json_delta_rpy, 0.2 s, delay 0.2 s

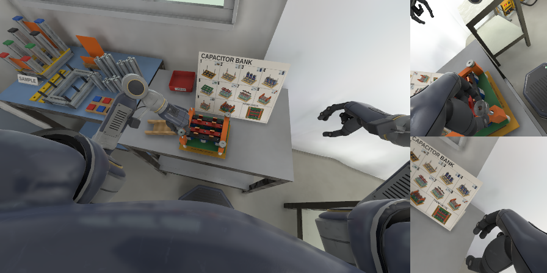R 400 -320 284, 14 16 -98, 98 9 15, 40, tips 16 19 124, 24 74 126, 6 75 126, -10 40 66, -22 39 59. L 341 167 162, -1 0 -100, 1 100 0, 13, tips 16 -28 124, 16 -67 125, 6 -45 62, -10 -43 56, -22 -42 51. Base. Head 12 63. Camera 94 13 660, 44 9 -89, 21 -98 0

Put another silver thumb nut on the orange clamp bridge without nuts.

{"right": {"grip": 0.41}, "left": {"position": {"x": 0.1, "y": 0.5, "z": -4.9}, "rotation": {"roll": -0.2, "pitch": -0.3, "yaw": 0.0}, "grip": 0.00}}
